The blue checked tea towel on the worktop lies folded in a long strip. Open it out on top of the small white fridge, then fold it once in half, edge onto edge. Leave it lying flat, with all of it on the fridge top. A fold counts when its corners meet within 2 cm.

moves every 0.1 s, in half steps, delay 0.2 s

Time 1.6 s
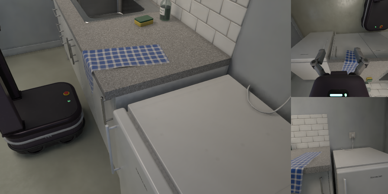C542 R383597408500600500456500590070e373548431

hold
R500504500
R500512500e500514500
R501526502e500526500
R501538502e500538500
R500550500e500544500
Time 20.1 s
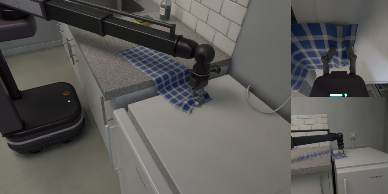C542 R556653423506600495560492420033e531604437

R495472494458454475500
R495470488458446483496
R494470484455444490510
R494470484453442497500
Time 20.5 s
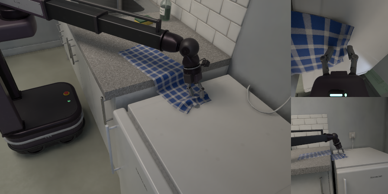C542 R555649422529592472572460444039e518604447

R496470485452442501500
R495472488450442508500
R495474491448442512500
R496474493447442515500
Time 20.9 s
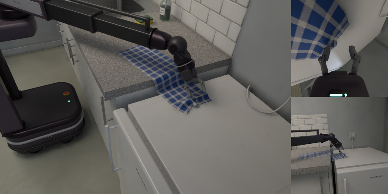C542 R554642419547579460584447495050e509604450

R496476493447444521500
R498478494445446525500
R497482497448448525500
R499488498458458522500
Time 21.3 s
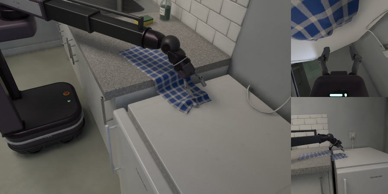C542 R553637417557568454580465549050e503604452

R499492498469470516500
R500496500482484510500
hold
hold
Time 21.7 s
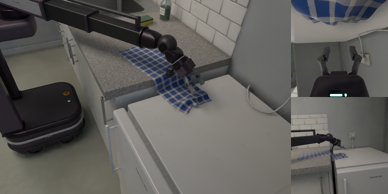C542 R552634417562562452563497578050e500604452

hold
R500502500488488510500
R501502502472474523500
R501502502455460537500
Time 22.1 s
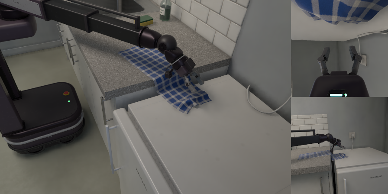C542 R552634417562562452560501580050e500604452

R501502502443450547500
R502502499438444554500
R502502499440442556500
R503502500441442557500
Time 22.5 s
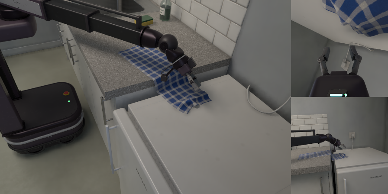C542 R553635417560562449526545585050e501604453

R501502502442442559500
R501502502444442557500
R501500502442440559500
R503500500445442559500
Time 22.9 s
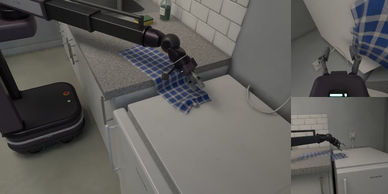C542 R553635417556563446468576556050e504604454

R503500500446442560500
R503500500446442560500
R501500502446440560500
R501502502447440562500
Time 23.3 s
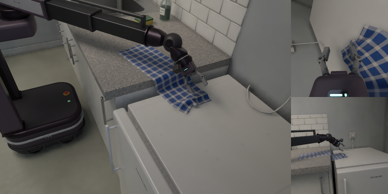C542 R553635417552564443423563501050e506604456

R500500500450442562500
R502498499458454550500
R500500500471466537500
R500502500484482521500
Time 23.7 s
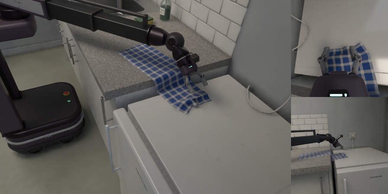C542 R553635417548564441415516449050e508604457

R500500500495494507500
hold
hold
R488498486500500500494
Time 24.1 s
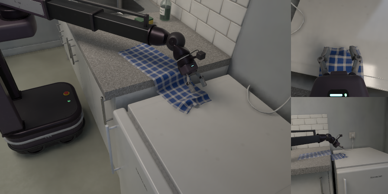C542 R554636417547564439421500439050e509604458

R475498474
R479498478502502499500
hold
R501500502500500500500
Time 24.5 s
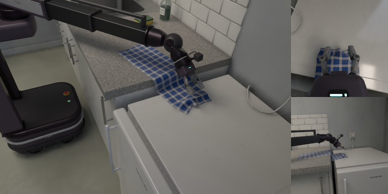C542 R550636413547564439421500439044e506604455

hold
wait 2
R501502502
R500510500e501512502
R500524500e500526500
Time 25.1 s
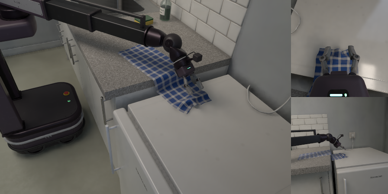C542 R550635413547564439421501439044e505604454

R500540500e502536499
R500552500e503544497
R500560500e505546496
R500556500e503544497
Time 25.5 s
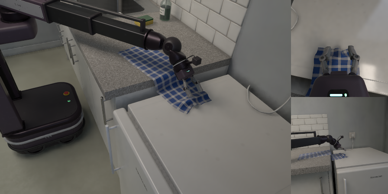C542 R550640413547564439421501439044e505609454

R500550500e500544500
R500540500e498544504
R500522500e498528504
hold
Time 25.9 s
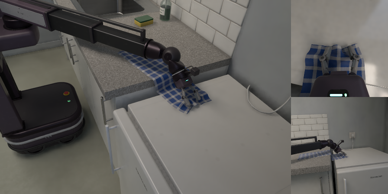C542 R550651413546566440421501439044e506619454

R504506499501500502497
hold
R504506499503500500490
hold
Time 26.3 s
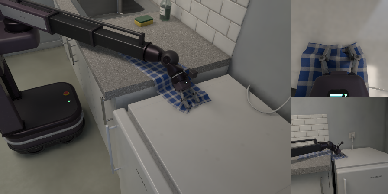C542 R550653413547564439421500439044e505622455

R503508497503500500505
hold
hold
hold
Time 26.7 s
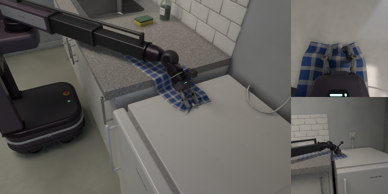C542 R550653414547563439421500439038e505622455

R503508497501502502508
R503508495503502503518
R504510492505500503500
R504508489505500503500
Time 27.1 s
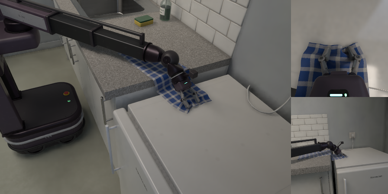C542 R550653413547563439421500439050e505623455

R506506485
R509504477501502502497
R513504466501502502496
R515504459501502502505
